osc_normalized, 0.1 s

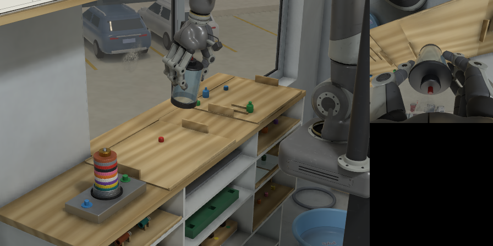R 476 137 227, 19 0 -98, 28 96 6, 72, tips 0 -50 176, 30 35 178, 0 45 178, -30 34 178. Base. Camera -487 1555 812, 52 -76 -39, -82 -57 1

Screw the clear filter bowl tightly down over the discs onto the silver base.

[-0.021, 0.111, 0.010, -0.023, -0.018, 0.104, 0.25, 0.000, 0.000, 0.000, 0.000, 0.000, 0.000, 0.000, 0.000, 0.000, 0.000, 0.000, 0.000, 0.000, 0.000, 0.000]
